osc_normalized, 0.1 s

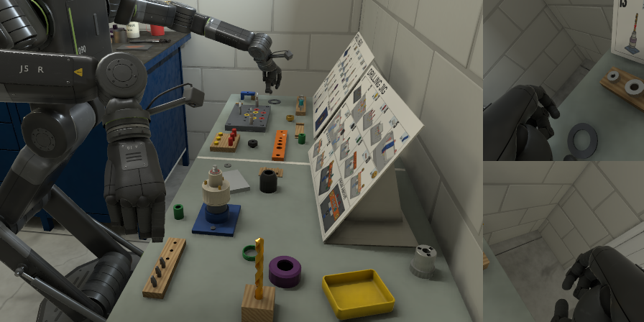R 401 -529 973, 0 0 -100, 42 -91 0, 5, tips 17 32 106, 18 61 108, 6 44 74, -10 40 66, -21 39 60. L 512 564 842, 0 0 -100, -31 -95 0, 33, tips 16 -14 108, 15 -80 110, 6 -43 75, -10 -40 66, -21 -39 60. Base. Camera 589 -980 1334, -12 88 -46, 99 13 -1

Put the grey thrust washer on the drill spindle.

[0.000, 0.000, 0.000, 0.000, 0.000, 0.000, 0.89, 0.000, 0.000, 0.000, 0.000, 0.000, 0.000, 0.000, 0.000, 0.000, 0.000, 0.000, 0.000, 0.000, 0.000, 0.000, 0.000, 0.000, 0.000, 0.000, 0.000, 0.000, 0.32, 0.000, 0.000, 0.000, 0.000, 0.000, 0.000, 0.000, 0.000, 0.000, 0.000, 0.000, 0.000, 0.000, 0.000, 0.000, 0.000, 0.000, 0.000]
